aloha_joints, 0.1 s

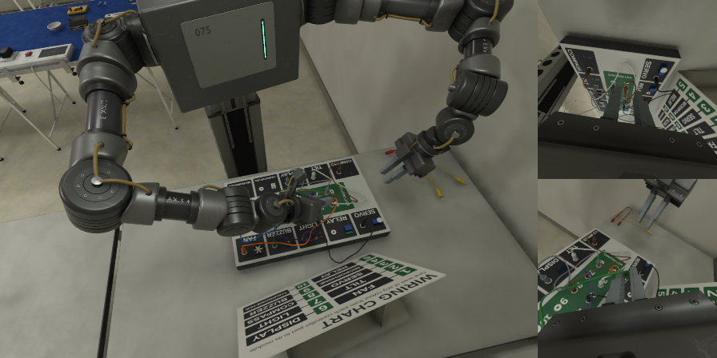R joints 84 15 -116 96 -9 13 -139, 464 104 185, -16 83 -54, 79 43 43, 11. L joints 85 59 -99 104 -63 20 30, 451 307 168, -14 -48 -87, 96 -28 0, 22. Torso joints 795. Base. Camera 774 -129 831, -55 15 -82, 36 93 -6
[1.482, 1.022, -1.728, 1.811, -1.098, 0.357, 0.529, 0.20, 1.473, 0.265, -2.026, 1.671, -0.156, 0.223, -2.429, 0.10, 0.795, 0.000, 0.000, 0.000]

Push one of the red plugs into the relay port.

[1.481, 1.141, -1.760, 1.976, -1.136, 0.153, 0.616, 0.20, 1.490, 0.379, -2.041, 1.957, -0.202, -0.089, -2.187, 0.00, 0.794, 0.000, 0.000, 0.000]
